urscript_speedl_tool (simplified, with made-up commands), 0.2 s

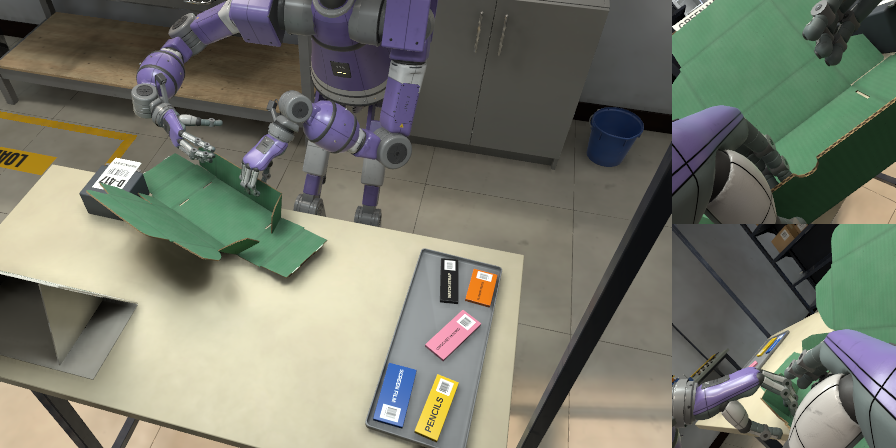R -325 978 1191, 96 26 -4, -2 -5 -100, 96, tips 15 -13 123, 22 106 124, 3 106 125, -13 107 121. L -219 1058 1098, -12 99 -12, 69 17 71, 27, tips 15 -24 124, 21 -66 125, 4 -68 125, -13 -67 121. Base. Camera 1916, -1 74 67, 100 2 0

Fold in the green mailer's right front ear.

right: speedl(in_tool([0.000, 0.000, 0.000, 0.00, 0.00, 0.00]), a=5)
right: rq_move(0)
right: set_thumb([0.000, 0.000, 0.000])
right: set_index([0.000, 0.000, 0.000])
right: set_middle([0.000, 0.000, 0.000])
right: set_ring([0.000, 0.000, 0.000])
left: speedl(in_tool([0.000, 0.000, 0.000, 0.00, 0.00, 0.00]), a=5)
left: rq_move(199)
left: set_thumb([0.000, -0.008, 0.000])
left: set_index([0.000, 0.015, 0.000])
left: set_middle([0.000, 0.012, 0.000])
left: set_ring([0.000, 0.015, 0.000])
set_base([0.000, 0.000, 0.00])
